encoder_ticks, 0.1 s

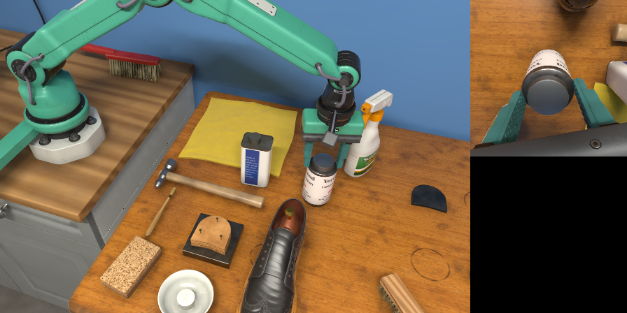R joints -7 53 65 63 81, 599 68 922, 0 0 -100, -96 -27 0, 58. Camera 604 -533 1498, -23 67 -70, 95 32 0
1974,2648,2784,2760,2969,58

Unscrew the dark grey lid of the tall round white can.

1974,2648,2784,2761,2969,47
